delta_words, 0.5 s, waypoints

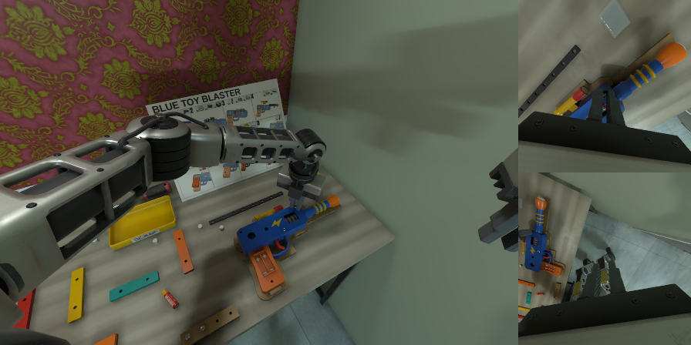R 322 258 138, 0 100 0, 89 0 -46, 15. L 105 491 362, 0 100 0, 89 0 -47, 8. Base. Head 12 45. Camera 545, 0 71 71, 100 0 0

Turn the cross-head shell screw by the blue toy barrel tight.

R right 0 L right 1 near 2 cw 27 close 1 B500500500
